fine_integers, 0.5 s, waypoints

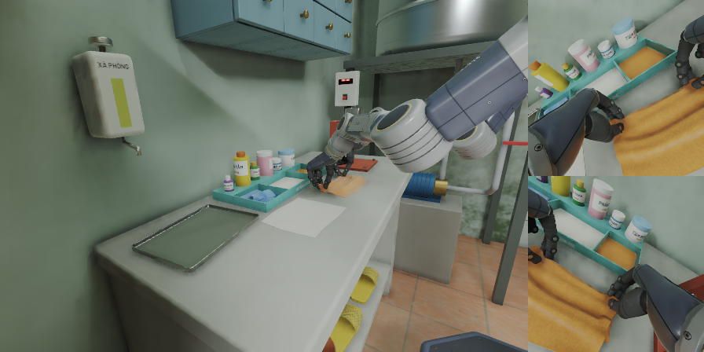R 582 -212 20, 0 18 -98, 100 1 0, 2, tips 15 38 124, 24 54 125, 6 57 125, -10 41 61, -22 40 54. L 589 -45 21, -1 -17 -98, -100 6 0, 3, tips 15 -38 124, 24 -55 126, 7 -57 125, -10 -41 60, -22 -40 55. Base. Camera 250 731 312, 58 -76 -29, -81 -59 -5
58214,-21205,1996,-21221,-21328,-1868,220,1502,3816,12396,2446,5384,12550,647,5687,12480,-971,4061,6082,-2172,3979,5443,58863,-4531,2079,20571,-21930,1766,339,1507,-3771,12432,2435,-5514,12567,651,-5707,12530,-998,-4101,6011,-2173,-3991,5497,0,0,0

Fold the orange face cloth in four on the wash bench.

57546,-21165,3821,-21372,-21519,-2122,1684,1470,3056,12440,2449,6132,12573,653,6281,12530,-970,4057,6495,-2100,3871,5939,58024,-4302,3971,20688,-22125,2102,1691,1534,-3054,12389,2353,-6245,12500,635,-6232,12553,-996,-4045,6474,-2091,-3946,5944,1,2,-2
